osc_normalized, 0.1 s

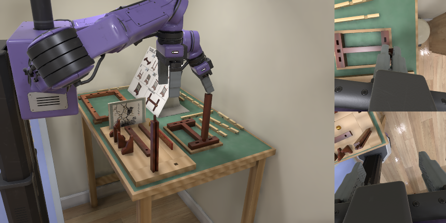R 378 -310 362, 0 0 -100, 0 -100 0, 94. L 622 -67 243, 46 -1 -89, -4 -100 -1, 8. Base. Camera 141 -1060 653, 27 86 -43, 96 -29 3

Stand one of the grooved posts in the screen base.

[0.000, 0.000, 0.000, 0.000, 0.000, 0.000, -1.00, -0.001, -0.002, -0.014, 0.000, 0.000, 0.000, 0.99, 0.000, 0.000, 0.000]
